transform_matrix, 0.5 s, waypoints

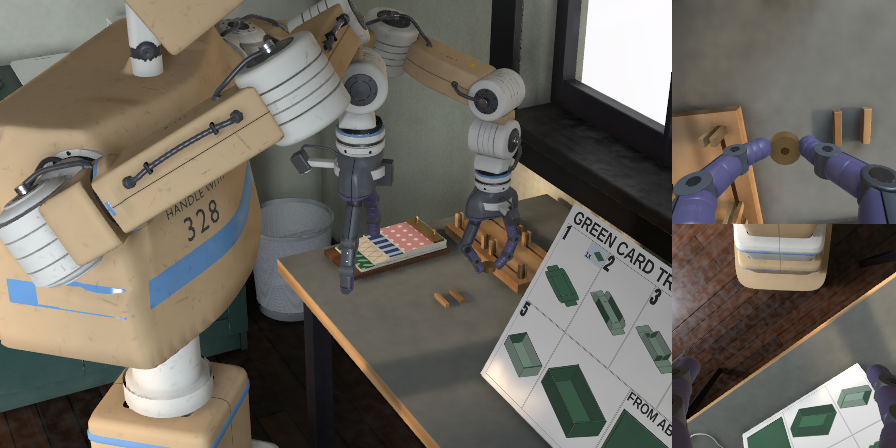R 283 23 313, 0 0 -100, 0 100 0, 126, tips 0 -74 146, 0 74 147. L 395 476 61, 1 0 -100, -81 -59 -1, 20, tips 0 19 146, 0 -17 146. Base. Camera 587 -1194 1015, -24 85 -46, 97 26 -2
right matrix: -1.000 0.000 -0.003 0.283 0.000 1.000 -0.002 0.023 0.003 -0.002 -1.000 0.313; gripper: 0.126; thumb: 0.000 -0.074 0.146; index: 0.000 0.074 0.147
left matrix: 0.586 -0.810 0.011 0.395 -0.810 -0.586 0.005 0.476 0.003 -0.011 -1.000 0.061; gripper: 0.020; thumb: 0.000 0.019 0.146; index: 0.000 -0.017 0.146
base: 0.000 0.000 0.000

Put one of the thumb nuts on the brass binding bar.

right matrix: -1.000 0.000 -0.001 0.283 0.000 1.000 -0.001 0.022 0.001 -0.001 -1.000 0.313
left matrix: 0.776 -0.631 0.002 0.307 -0.631 -0.776 0.000 0.580 0.002 -0.001 -1.000 0.077; gripper: 0.005; thumb: 0.000 0.013 0.144; index: 0.000 -0.008 0.143
